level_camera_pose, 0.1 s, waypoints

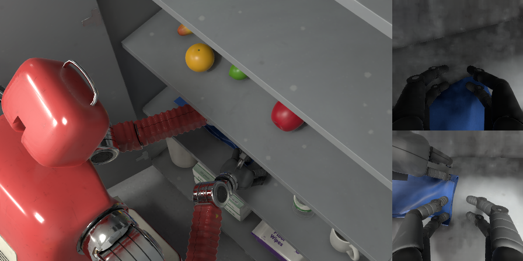R 44 1629 756, 54 54 65, 77 0 -64, 34, tips 19 -25 146, 18 25 147, -18 25 147, -18 -26 146. L 99 1631 905, 70 66 26, 35 0 -94, 34, tips 18 25 147, 18 -25 147, -18 -25 146, -18 25 147. Camera 2071, -7 88 47, 100 8 0
R511907439554554565577500436034t500500500i500500500m500500500r500500500 L525908476570566526535500406034t500500500i500500500m500500500r500500500

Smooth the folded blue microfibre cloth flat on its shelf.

R512907438553555565577500436033r500501500 L526909475570566527536501407034m500499500r500505502
